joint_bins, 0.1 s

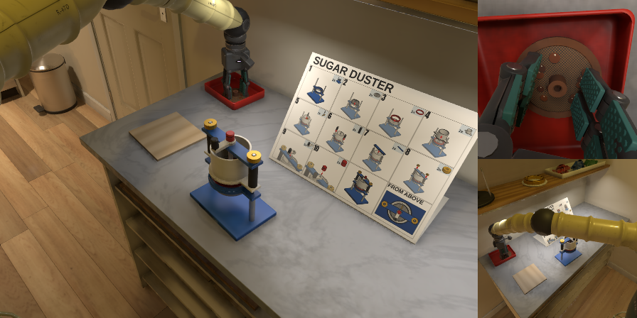R joints 96 -8 -31 43 38 -60 124, 1003 -271 29, 0 0 -100, -63 78 0, 44. Torso joints 773. Base. Camera -46 -654 680, 72 25 -65, 33 -94 0

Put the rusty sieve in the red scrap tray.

131 127 128 132 128 128 127 99 128 128 128 128
